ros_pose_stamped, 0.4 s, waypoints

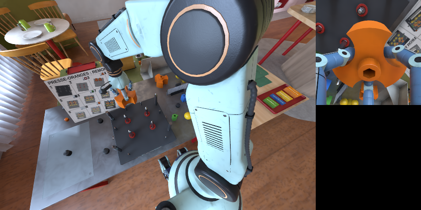R 432 213 1036, 0 0 -100, 100 7 0, 48, tips 0 -30 146, 28 16 146, -29 17 146. Base. Camera 38 184 1489, 49 -21 -85, -38 -92 0
pose: {position: {x: 0.4321, y: 0.2127, z: 1.0364}, orientation: {x: 0.683, y: 0.730, z: 0.001, w: 0.000}}
gripper: {position: 0.0481}
thumb: {thumb_x: 0.0000, thumb_y: -0.0304, thumb_z: 0.1460}
index: {index_x: 0.0283, index_y: 0.0163, index_z: 0.1460}
middle: {middle_x: -0.0286, middle_y: 0.0167, middle_z: 0.1460}
base: {forward: 0.0000, left: 0.0000, turn_left: 0.000}

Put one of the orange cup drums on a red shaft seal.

pose: {position: {x: 0.3826, y: 0.2535, z: 1.0262}, orientation: {x: 0.698, y: 0.716, z: -0.001, w: -0.001}}
gripper: {position: 0.0333}
thumb: {thumb_x: 0.0000, thumb_y: -0.0089, thumb_z: 0.1372}
index: {index_x: 0.0032, index_y: 0.0005, index_z: 0.1339}
middle: {middle_x: -0.0027, middle_y: -0.0002, middle_z: 0.1340}
base: {forward: 0.0000, left: -0.0001, turn_left: 0.000}
